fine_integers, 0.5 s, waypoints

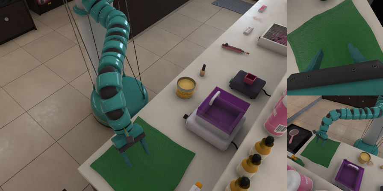R 780 -582 915, 54 -8 -84, -21 -98 -4, 71. Camera 1027 -830 1683, -43 49 -76, 76 65 -1
77988,-58222,91544,29731,-3305,8791,7145

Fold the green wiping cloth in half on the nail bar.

66560,-69201,90087,28113,-10233,6945,2984
